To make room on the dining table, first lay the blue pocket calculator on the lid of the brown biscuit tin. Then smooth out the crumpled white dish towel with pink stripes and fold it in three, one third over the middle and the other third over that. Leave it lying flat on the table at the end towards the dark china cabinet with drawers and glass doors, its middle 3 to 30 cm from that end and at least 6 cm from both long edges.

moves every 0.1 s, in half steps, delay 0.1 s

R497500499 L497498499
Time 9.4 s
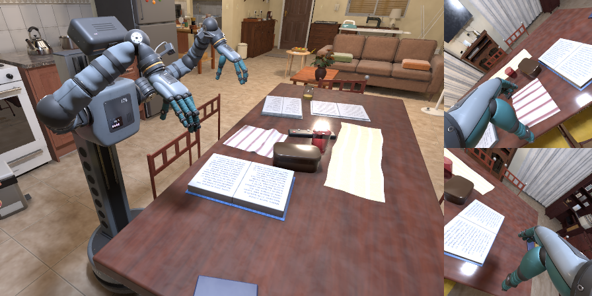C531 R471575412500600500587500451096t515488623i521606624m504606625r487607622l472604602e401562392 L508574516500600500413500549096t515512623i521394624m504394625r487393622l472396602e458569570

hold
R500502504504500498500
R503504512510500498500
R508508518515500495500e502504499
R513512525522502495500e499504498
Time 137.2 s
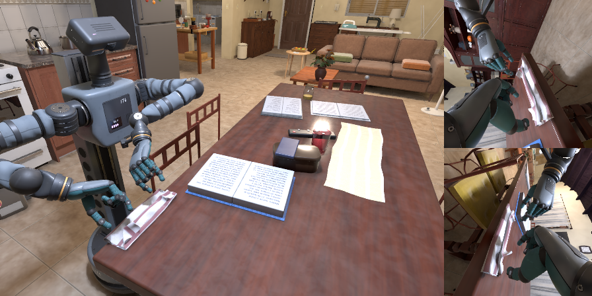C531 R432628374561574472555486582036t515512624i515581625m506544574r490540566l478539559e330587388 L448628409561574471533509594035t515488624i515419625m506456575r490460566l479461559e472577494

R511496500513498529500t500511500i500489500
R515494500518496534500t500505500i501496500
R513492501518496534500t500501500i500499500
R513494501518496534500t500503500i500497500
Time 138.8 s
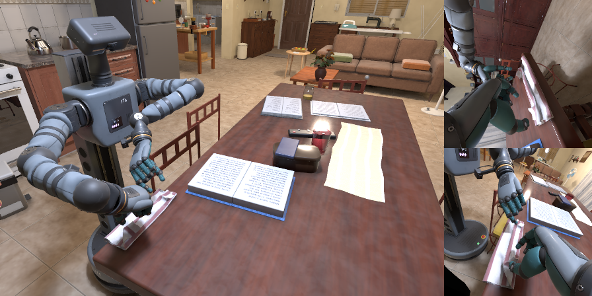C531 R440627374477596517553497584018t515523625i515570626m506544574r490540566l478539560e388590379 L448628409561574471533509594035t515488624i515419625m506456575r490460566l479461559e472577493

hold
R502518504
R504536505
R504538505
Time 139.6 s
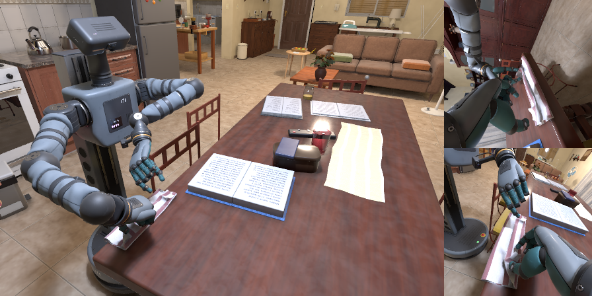C531 R441636374477596517554497584018t515523625i515570626m506544574r490540566l478539560e388593380 L448628409561574471533509594035t515488624i515419625m506456575r490460566l479461559e472577493

Rt500504500i500497500
R497498503t500506500i500495500
Rt500506500i500494500
Rt500505500i500494500
Rt500505500i500494500
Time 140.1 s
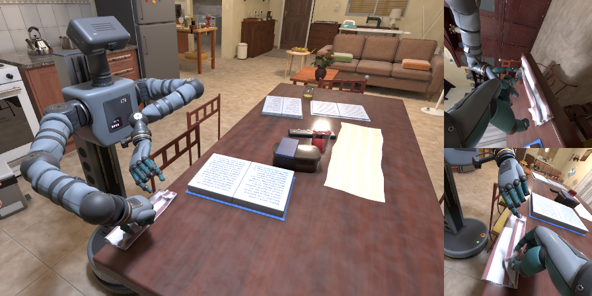C531 R441635374478596517554497584010t515529625i515565626m506544574r490540566l478539560e388593380 L448628409561574471533509594035t515488624i515419625m506456575r490460566l479461559e472577493

Rt500504500i500494500
Rt500505500i501494500
Rt500505500i501494500
Rt500505500i501494500
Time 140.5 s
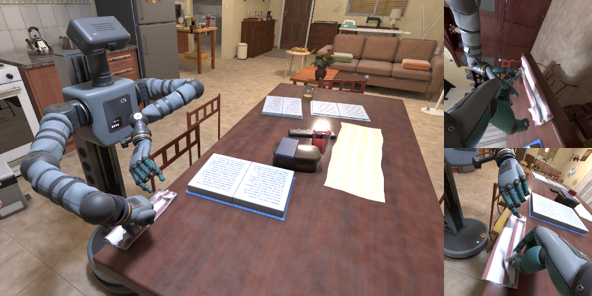C531 R441635374478596517554497584001t515534625i516558626m506544574r490540566l478539560e388593380 L448628409561574471533509594035t515488624i515419625m506456575r490460566l479461559e472577493

Rt500505500i501494500
Rt500505500i501494499
Rt500506500i501493498
Rt500508499
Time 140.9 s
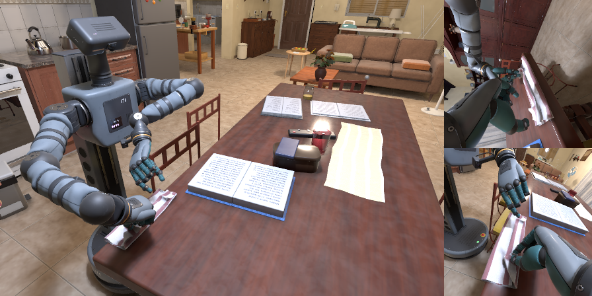C531 R441635374478596517554497584000t515537625i517553626m506544574r490540566l478539560e388593380 L448628409561574471533509594035t515488624i515419625m506456575r490460566l479461559e472577493

Rt500507497
Rt501514495i502488496m500500498r500500498l501500498
Rt502519493i503483493m500500497r500500497
Ri503483493m500500497r500500497l501501497
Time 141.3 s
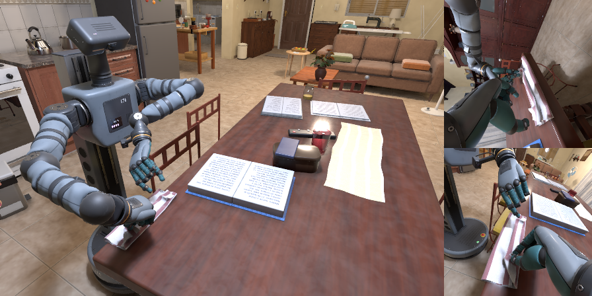C531 R441635374478596517554497584000t515537626i517551626m506544573r490540565l479539559e388593380 L448628409561574471533509594035t515488624i515419625m506456575r490460566l479461559e472577493

Rm500500497r500500497l501500497
R497498503499500498500i503483493m500500497r500500497
R494494505492500488500m500500497r500500497l500500498
R487488506485500476500m500500497r500500497l500500498
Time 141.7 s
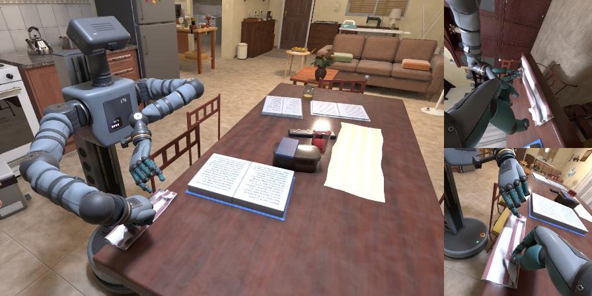C531 R441635374479596516553497585000t516538625i518552626m506544569r490540561l479539556e388593380 L448628409561574471533509594035t515488624i515419625m506456575r490460566l479461559e472577493

R482486508482500471500t500519493m500500497l500500498e418494484
R482488508482500469500m500500497r500501497l500501498
R482492508482500469500m500500497l500501498
R482494508482500471500m500500497
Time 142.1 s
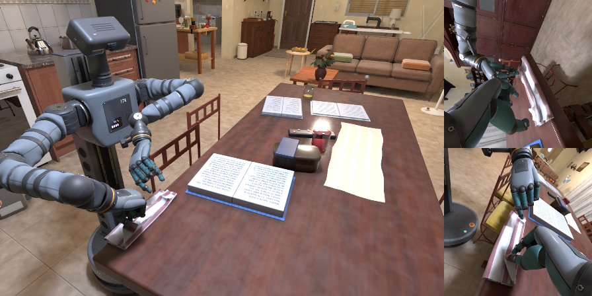C531 R438633374501600502553498585000t515539625i520552626m506544566r490540558l479540553e371592376 L448628409561574471533509594035t515488624i515419625m506456575r490460566l479461559e472577493

R481496506482500471500m500501498r500501499l500501499
R483498506482500471500l500501499
R481500506484500470500m500501499r499501499
R481502506484500470500r499501499l500501499
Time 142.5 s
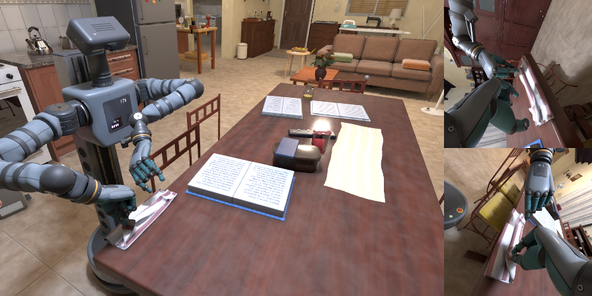C531 R435632375523597488552498585000t513540625i521551626m506545563r490541557l478541552e355592377 L448628409561574471533509594035t515488624i515419625m506456575r490460566l479461559e472577494

R481504506482500471500
R481506506482500471500r500501499
R483508506482500471500
R483510506482500471500
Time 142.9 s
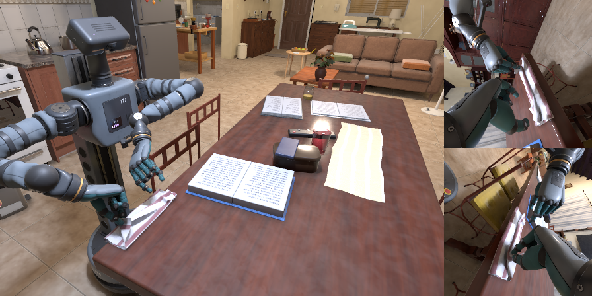C531 R432633375544587475552498585000t513541625i521551626m506545562r490542556l478542551e340590382 L448628409561574471533509594035t515488624i515419625m506456575r490460566l479461559e472577494

R483512506482500471500
R484512503483500473500
R490506502490500483500
hold
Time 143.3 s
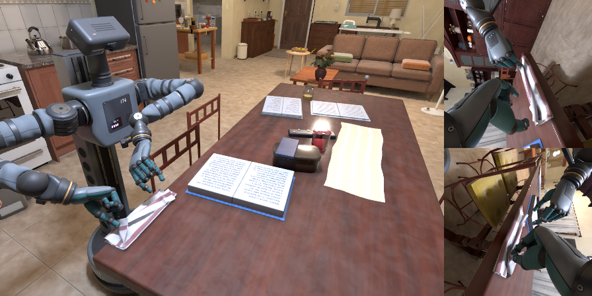C531 R429636375560572465552498585000t513541624i521551626m506545562r490543556l478542551e329587388 L448628409561574471533509594035t515488624i515419625m506456575r490460566l479461559e472577494

hold
hold
L504496500502488510500t500503500i500497500
L508494499506476517500t500509500i500492500e492492486
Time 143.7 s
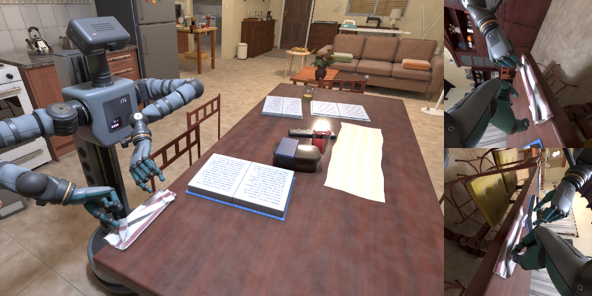C531 R429635375561571465552498586000t513541624i521551626m506545562r490543556l478542551e328586389 L448628409560575472532509594035t515488624i515418625m506456575r490460566l479461559e472577494

L510494498507472521500t500513500i500488500e487490482
L510492498507470521500
L511494500509472520500
L511494500509472520500
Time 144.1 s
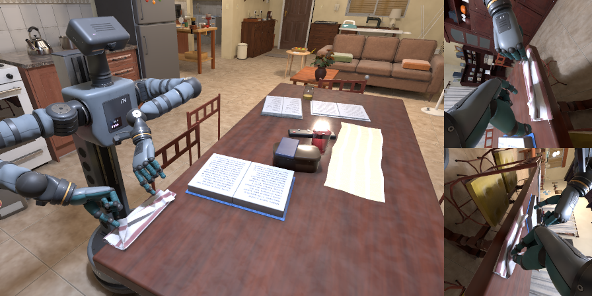C531 R429636375561571465552498586000t513541624i521551626m506545562r490543556l478542551e328586389 L450628409552585489509507599053t515500624i515407625m506456575r490460566l479461559e470576491

L510494498507472521500
L508494499508472523500
L511494500507472521500
L511496500509472520500
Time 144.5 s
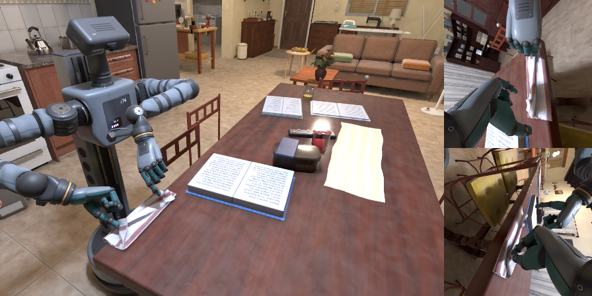C531 R429635375561571465552498586000t513541624i521551626m506545562r490543556l478542551e328586389 L452627409538593505487499599055t515501624i515406625m506456575r490460566l479461559e468576488

L513496499507472521500
L513496499507472521500
L513494499507472521500
L512496501509472520500
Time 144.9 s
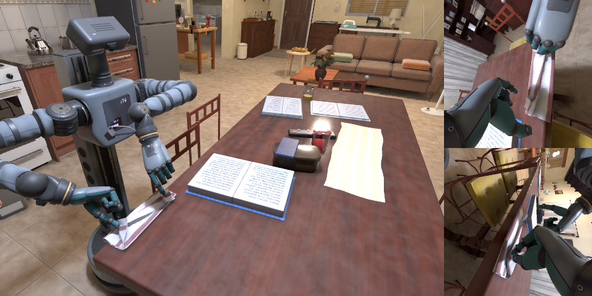C531 R429635375561571465552498586000t513541624i521551626m506545562r490543556l478542551e328586389 L454626408520596518467489594055t515501624i515406625m506456575r490460566l479461559e466577485

L512496501509472520500
L513496501507472521500
L511496500507472521500
L512498501509472520500
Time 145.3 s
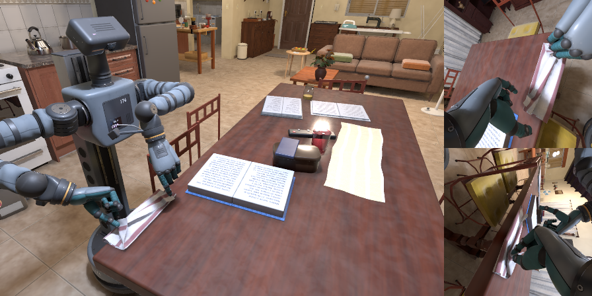C531 R429635375561571465552498586000t513541624i521551626m506545562r490543556l478542551e328586389 L456626408499596526451477584055t515501624i515406625m506456575r490460566l479461559e464578482

L512500501509472520500
L510500502506472519500
L510502502506474519500
L510504502506476519500
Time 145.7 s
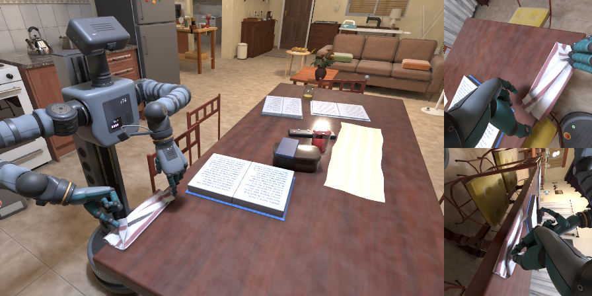C531 R429635375561571465552498586000t512541624i521551626m506545562r490543556l478542551e328586389 L458626408478593530439463570055t515501624i515406625m506456575r490460566l479461559e461580478

L504518505505484511500e491508491
L501534506e500510500
L497542508e505518502
L495538509e507524506
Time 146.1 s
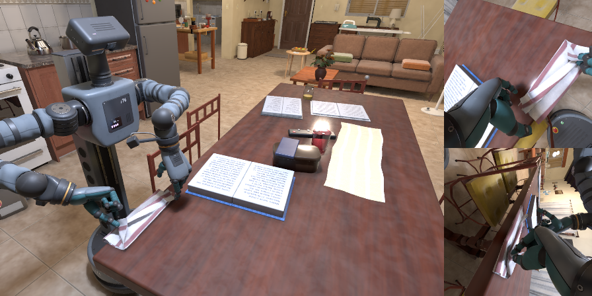C531 R429636375561571465552498586000t512541624i521551626m506545562r490543556l478542551e328586389 L459631408469590531435456563055t515501624i515406625m506456575r490460566l479461559e460581477

L492522510
L487506510
L485500511
L485500511
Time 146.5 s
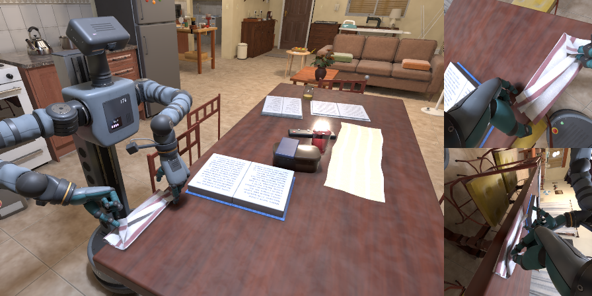C531 R429635375561571465552498586000t512541624i521551626m506545562r490543556l478542551e328586389 L457635410469590531435456563055t515501624i515406625m506456575r490460566l479461559e462584478

L485498511
L485496511
L489492509
L491486509
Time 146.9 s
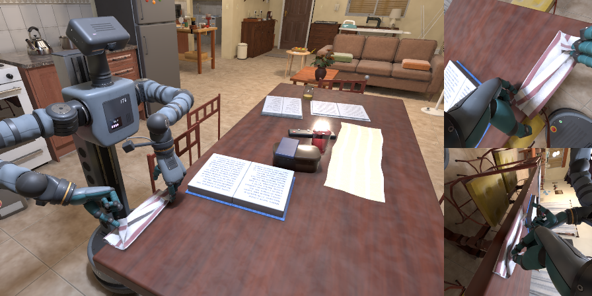C531 R429635375561571465552498586000t512541624i521551626m506545562r490543556l478542551e328586389 L454635412469590531435456563055t515501624i515406625m506456575r490460566l479461559e463584480

L489482509
L488482512497500499500
L482484515497500497500
L479488516496500495500
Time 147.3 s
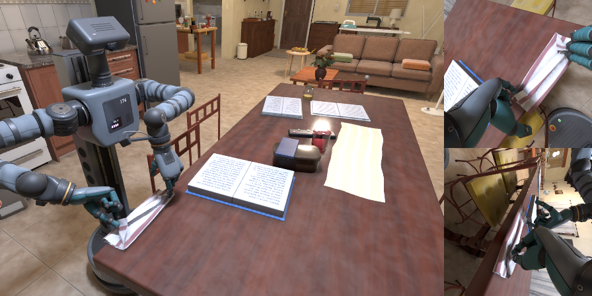C531 R429635375561571465552498586000t512541624i521551626m506545562r490543556l478542551e328586389 L451631413470591530435458563055t515501624i515406625m506456575r490460566l479461559e464583481

L474494520491500491500
L471500522488500488500
L472504521485500487500
L472508521487500486500e508492514
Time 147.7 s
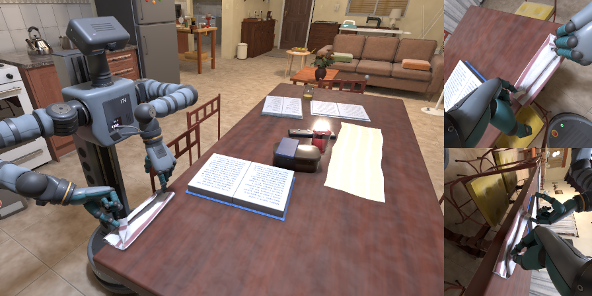C531 R429635375561571465552498586000t512541624i521551626m506545562r490543556l478542551e328586389 L446631417477595523432467566055t515501624i515406625m506456575r490460566l479461559e467581485

L474512520487500486500e504490509
L474514520487500486500
L474512520488500488500
L474510520488500488500
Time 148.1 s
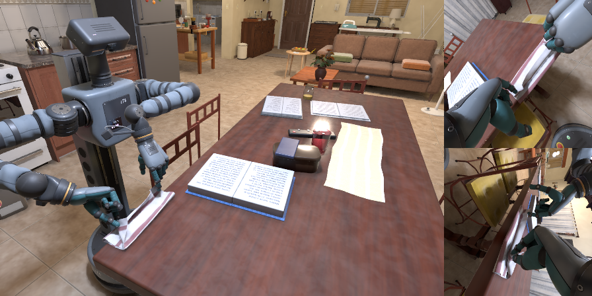C531 R429636375561571465552498586000t512541624i521551626m506545562r490543556l478542551e328587389 L441634421487598513429482568055t515501624i515406625m506456575r490460566l479461559e469580487

L472510521490500487500
L473508519491502489500
L483504512
hold
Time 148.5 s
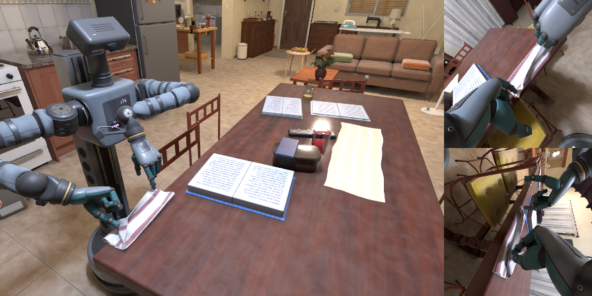C531 R429635375561571465552498586000t512541624i521551626m506545562r490543556l478542551e328587389 L436636424495600505429493570055t515501624i515406625m506456575r490460566l479461559e468580487

L499500503
hold
hold
hold
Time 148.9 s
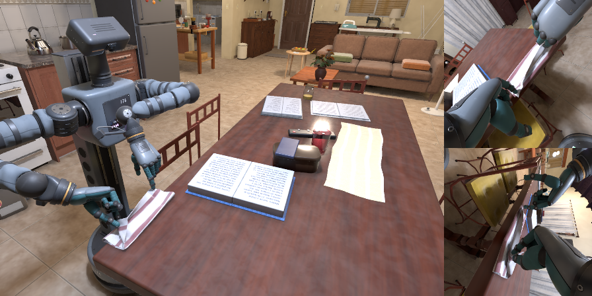C531 R429635375561571465552498586000t512541624i521551626m506545562r490543556l478542551e328587389 L435636424495600505429493570055t515501624i515406625m506456575r490460566l479461559e468580487

hold
L513482490497504499500t500494500i500506500
L528466479497512499500t500488500i500512500
L524474480497522499500t500488500i500512500
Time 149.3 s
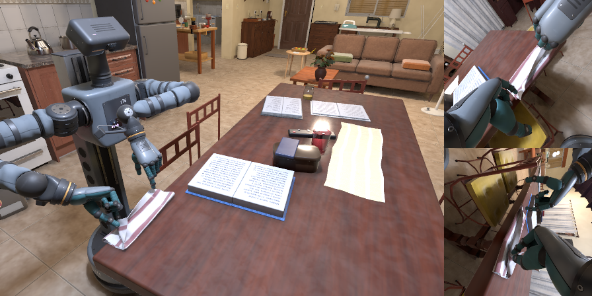C531 R429635375561571465552498586000t512541624i521551626m506545562r490543556l478542551e328587389 L438633422496600504431494572050t515498624i515409625m506456575r490460566l479461559e468579487

L512492488497530499500t500499500i500501500
L511500486497534499500t500494500i500505500m500500499r500500499
L514502483497536499500t500499500i500503500r499500500
L515502480497536499500t500496500
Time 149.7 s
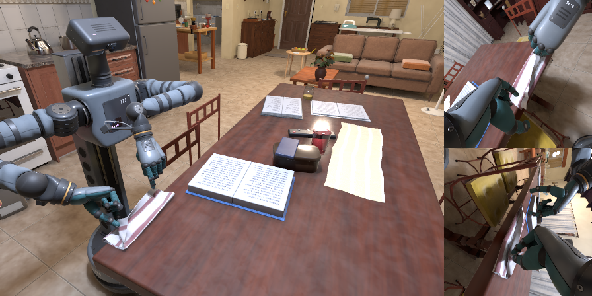C531 R429635375561571465552498586000t512541624i521551626m506545562r490543556l478542551e328587389 L441631418497600504449495586038t515490624i515418625m506456574r490460566l479461559e471579491

L515502480496534500500i500502500
L515504480496534500500t500493500i500507500m500500499r500499499l500500499
L516504482496536500500t500501500i500501500m500500501r501500500l500500501e506510508
L514502483497536499500t500499500i500499500
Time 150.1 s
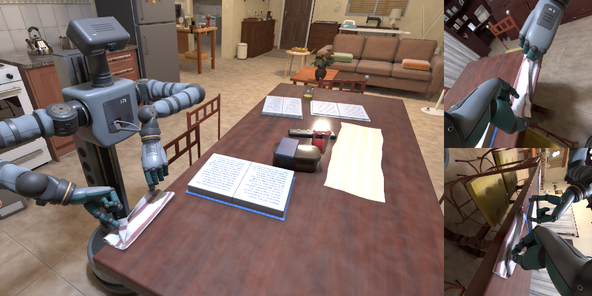C531 R429635375561571465552498586000t512541624i521551626m506545562r490543556l478542551e328587389 L445632413498600502474497596030t515485624i515424625m506456573r490460565l478461559e473583494

L514502483497534497500r500500501
L513502481497534499500
R499500503498500496500 L515502480496536500500i500499500
R495502502493500490500 L513502481496536500500
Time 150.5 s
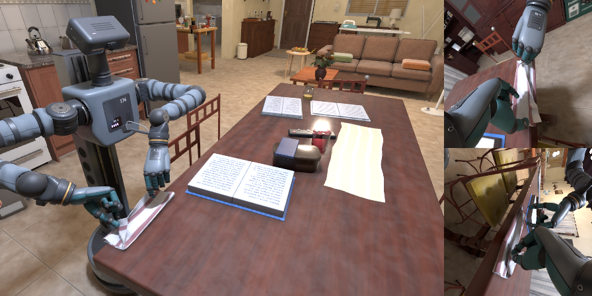C531 R429636375561571465552498586000t512541624i521551626m506545562r490543556l478542551e328586389 L448633408499600501500499600032t515486624i515421625m506456575r490460566l478461560e474585495

R491502504488500483500 L513504485495534498500
R489502505486500480500 L508510490497524497500
R490504502488500479500t504515494 L507520492499514498500
R493502503492500488500t504508497i498491496m500499503r500499502l500499501 L505528496500506500500
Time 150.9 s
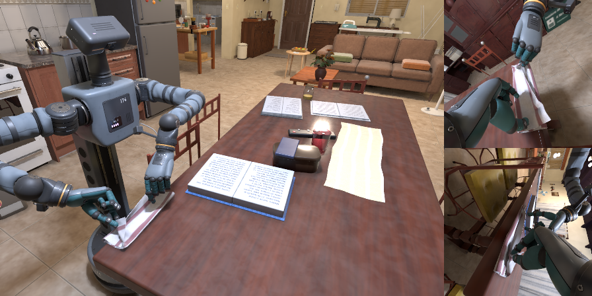C531 R428636375569560460552498586000t512541624i521551626m506545562r490543556l478542551e325585391 L451635404500600499521501598032t515486624i515421625m506456575r490460566l478461560e473590493

R495500504496500495500t503493500i496507500m500499506r500498506l501498505 L502532499
R495498504t503483500i495519500m500499510l501498507e495512502 L499520503
R495498504t504481500i496521499m500500509l501498506
R495498504i498516499r500500502l500499504
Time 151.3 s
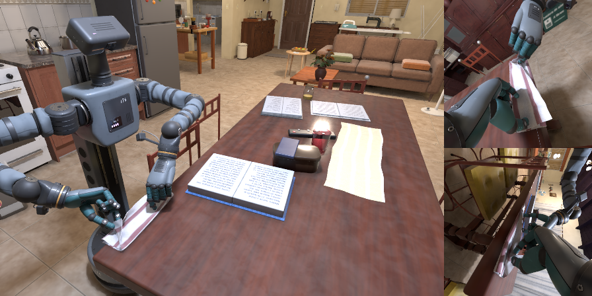C531 R427636375571556458552499586007t515531624i516562626m506543570r490541561l479540556e322587393 L451640404500600499523501597032t515486624i515421625m506456575r490460566l478461560e472593492

R494500505t500494500i499506500r500500502l500500502
Rt500499500r500500502
R495496504501500502500i500499500r500500502
R494480505505500506500r500500502
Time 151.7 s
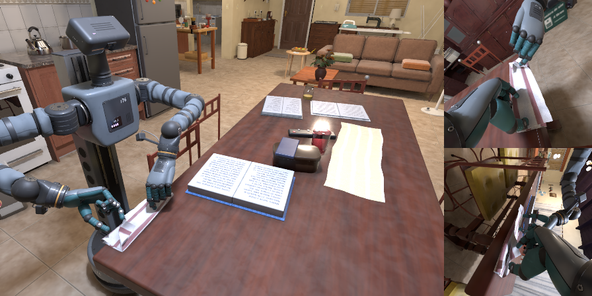C531 R426636376571556458552499586022t515522624i515573626m506544574r490541564l478539559e322587394 L451640404500600499523501597032t515486624i515421625m506456575r490460566l478461560e472593492

R494464505508498512500i500499500r500500502
R494458505509500516500
R494460505509500516500
R495474504 Lt501500500
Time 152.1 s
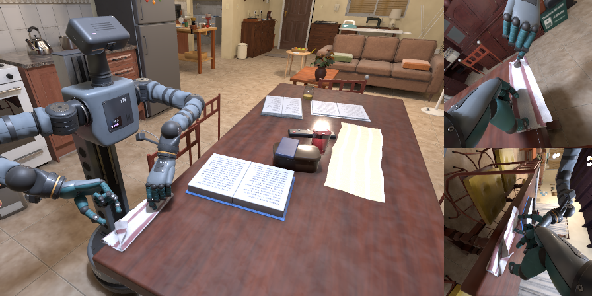C531 R424629377566565462552498586021t515522624i515572625m506544574r490541566l478539559e321585394 L451640404500600499523501597032t515486624i515421625m506456575r490460566l478461560e472593492

L499500503
hold
hold
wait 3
R509500500508504512500
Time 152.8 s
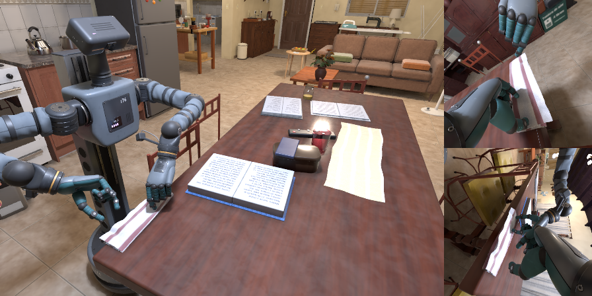C531 R424627377565567463551498586021t515522624i515572625m506544574r490541566l478539559e322584394 L451640404500600499523501597032t515486624i515421625m506456575r490460566l478461560e472593492

R518504496518508525500
R524506494521508528500
R524504494519508527500
R522504495519510527500
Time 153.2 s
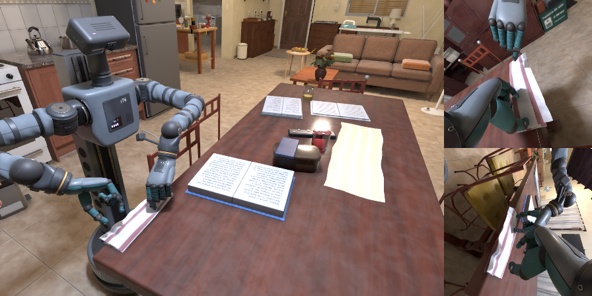C531 R428629376551581470556496583021t515522624i515572625m506544574r490541566l478539559e328585389 L451640404500600499523501597032t515486624i515421625m506456575r490460566l478461560e472593492

R521506497519510528500
R521506497521508528500
R522504495520508526500
R521506493519508527500
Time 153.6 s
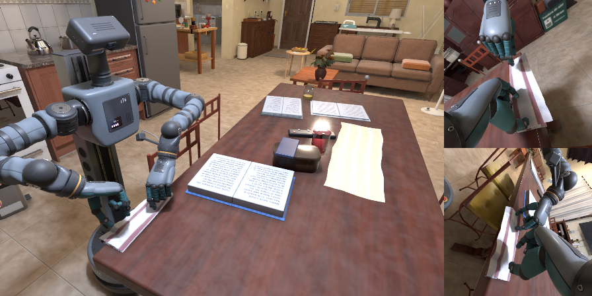C531 R432631375530593481562496578021t515522624i515572625m506544574r490541566l478539559e341590382 L451640404500600499523501597032t515486624i515421625m506456575r490460566l478461560e472593492

R522506495519508527500
R518506496519508527500
R514508498517508523500
R511516500510504513500
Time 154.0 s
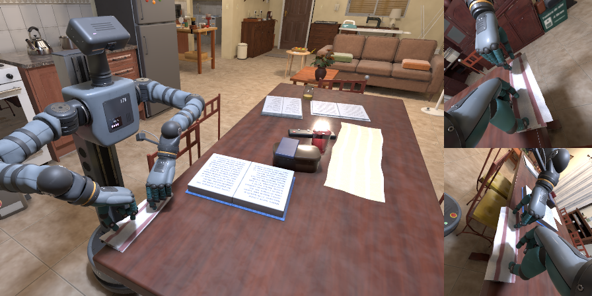C531 R435633373510599495567497574021t515522624i515572625m506544574r490541566l478539559e354594378 L451640404500600499523501597032t515486624i515421625m506456575r490460566l478461560e472593493

R509524500
R503530501
R499530503 L499502503
R499518503 Lt499500500
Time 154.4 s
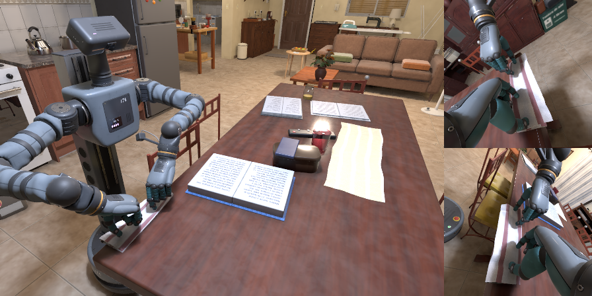C531 R437639373506600498568497573021t515522624i515572625m506544574r490541566l478539559e359596377 L451640404500600499523501597032t515486624i515421625m506456575r490460566l478461560e472593493

hold
hold
hold
R509500496 L510502498
R520500491t500500501 L519502494
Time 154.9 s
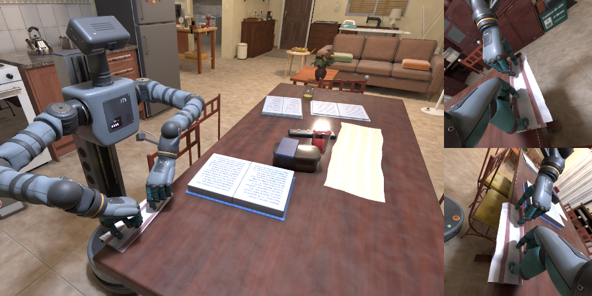C531 R437640373507600497568497573021t515522624i515572625m506544574r490541566l478539559e359597377 L451640404500600499523501597032t515486624i515421625m506456575r490460566l478461560e472593492

R525502491 L524502489
R523502492 L526502490
R522502490 L525502491
R522502490t499500500 L522502490
